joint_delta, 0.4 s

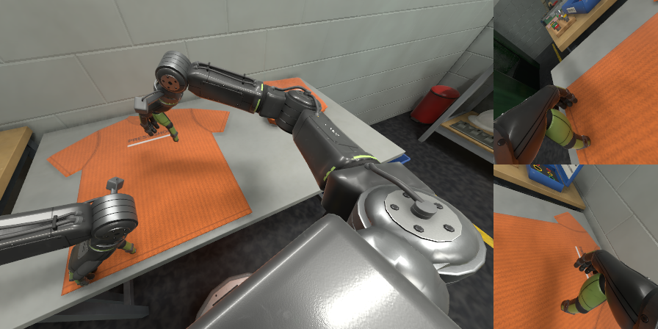R joints 79 30 -66 87 67 -72 19, 584 -76 954, 0 0 -100, 82 57 0, 73, tips 15 3 125, 21 91 126, 4 90 125, -12 91 122, -27 92 108. L joints 96 26 -117 120 77 -104 172, 372 173 819, 0 1 -100, -23 -97 -1, 73, tips 15 -3 125, 21 -91 126, 4 -90 125, -12 -92 122, -27 -92 108. Torso joints 355. Base. Head -35 50. Camera 86 -44 1319, 52 -37 -77, -57 -82 0

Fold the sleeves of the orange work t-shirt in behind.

R500499500498500500499501t500500500i500500500m500500500r500500500l500500500 L493497495495491501503497t500496500i500502500m500502500r500506500l500505501
